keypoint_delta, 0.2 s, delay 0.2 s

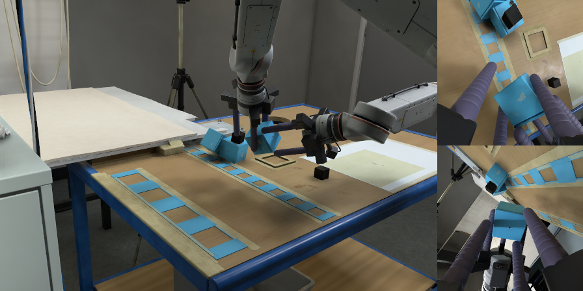R 153 298 969, -74 33 58, 22 94 -26, 69. L 98 311 1007, 10 90 42, 82 -31 48, 71. Camera 435, 1 32 95, 100 -3 0

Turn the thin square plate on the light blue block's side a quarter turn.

R500500501497490503502510497 L500499500488505491514496506
